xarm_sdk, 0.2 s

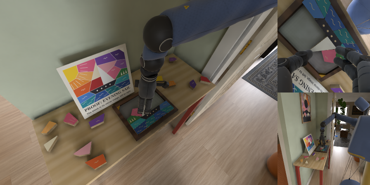R 633 67 84, 2 0 -100, -95 32 -2, 53, tips 0 -39 177, 15 38 178, -15 37 178. Base. Camera 308 216 629, 57 -21 -80, -26 -96 7
arm.set_servo_cartesian([633.3, 66.7, 83.8, -179.0, 0.6, -108.8])
arm.set_gripper_position(298)
arm.move_thumb(0.0, -38.6, 176.8)
arm.move_index(15.2, 37.8, 178.4)
arm.move_middle(-15.2, 36.9, 178.1)
base.move(0.0, 0.0, 0.0)

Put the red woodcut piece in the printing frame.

arm.set_servo_cartesian([646.4, 20.8, 87.5, -179.0, -0.4, -110.0])
arm.set_gripper_position(300)
arm.move_thumb(0.0, -38.8, 176.8)
arm.move_index(15.2, 37.4, 178.4)
arm.move_middle(-15.2, 36.1, 178.1)
